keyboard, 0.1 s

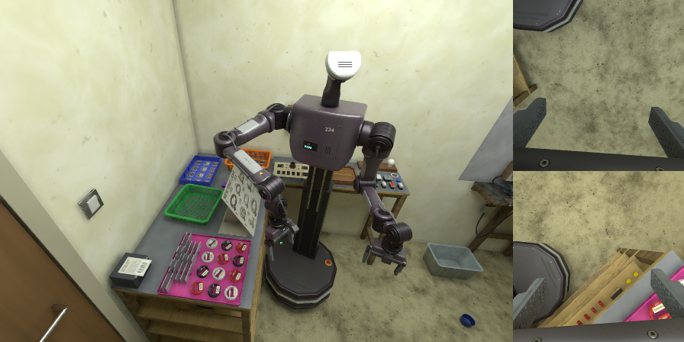R 102 806 575, 14 97 -21, -73 -4 -69, 110. L 511 883 548, 0 100 0, 89 0 -46, 110. Base. Camera 1818, 0 59 81, 100 0 0

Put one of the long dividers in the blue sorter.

R> a2 r5 x40
